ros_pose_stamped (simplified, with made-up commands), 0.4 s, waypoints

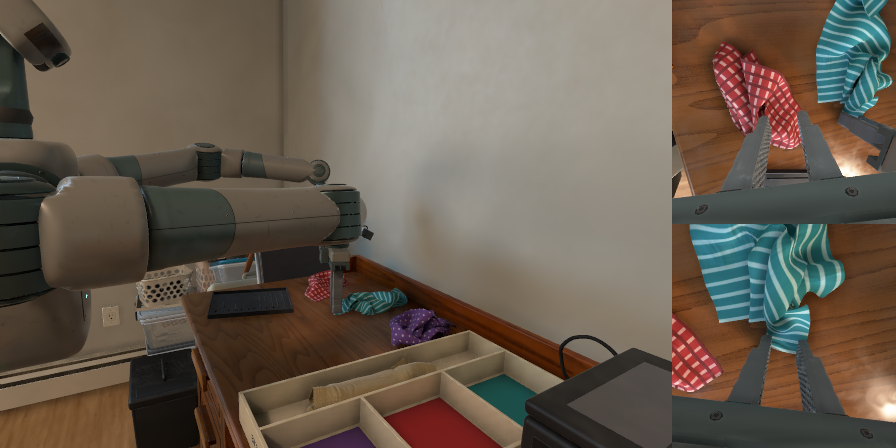R 682 129 16, 0 0 -100, -40 -92 0, 30. L 745 284 111, 0 -26 -97, 1 -97 26, 32. Base. Camera 159 -708 423, 52 84 -18, 85 -52 2
right_pose: {position: {x: 0.6820, y: 0.1294, z: 0.0163}, orientation: {x: 0.979, y: -0.204, z: -0.002, w: 0.001}}
right_gripper: {position: 0.0297}
left_pose: {position: {x: 0.7449, y: 0.2837, z: 0.1106}, orientation: {x: 0.991, y: 0.002, z: -0.002, w: 0.131}}
left_gripper: {position: 0.0320}
base: {forward: 0.0000, left: 0.0000, turn_left: 0.000}

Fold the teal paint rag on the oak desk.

right_pose: {position: {x: 0.6821, y: 0.1280, z: 0.0136}, orientation: {x: 0.979, y: -0.204, z: -0.002, w: 0.001}}
left_pose: {position: {x: 0.7446, y: 0.2839, z: 0.1110}, orientation: {x: 0.991, y: 0.002, z: -0.002, w: 0.131}}
